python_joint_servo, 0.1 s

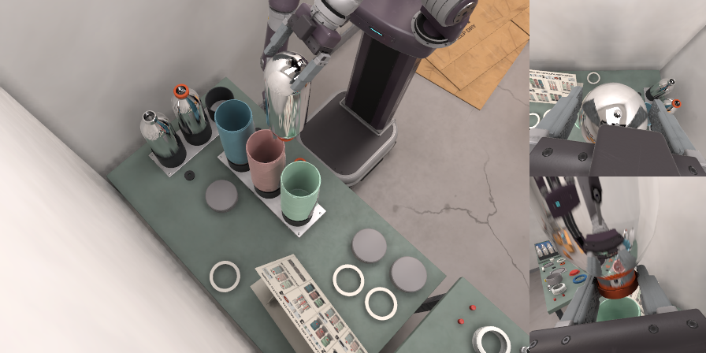R joints -16 34 77 50 -40 -75 -169, 522 83 499, 59 81 -2, 81 -59 0, 50. L joints -14 8 -10 114 -2 22 3, 524 80 800, 69 -15 -70, -22 -98 -1, 92. Torso joints 915. Base. Camera 904 447 1574, -22 -27 -94, -71 70 -4
right.servo_j([-0.274, 0.599, 1.352, 0.879, -0.692, -1.306, -2.946])
right.gripper.move(0.050)
left.servo_j([-0.240, 0.142, -0.172, 1.989, -0.041, 0.391, 0.045])
left.gripper.move(0.092)
torso.move(0.915)
base.move(0.000, 0.000, 0.000)

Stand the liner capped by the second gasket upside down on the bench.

right.servo_j([-0.273, 0.602, 1.352, 0.877, -0.691, -1.314, -2.945])
right.gripper.move(0.040)
left.servo_j([-0.241, 0.141, -0.174, 1.986, -0.042, 0.397, 0.046])
left.gripper.move(0.090)
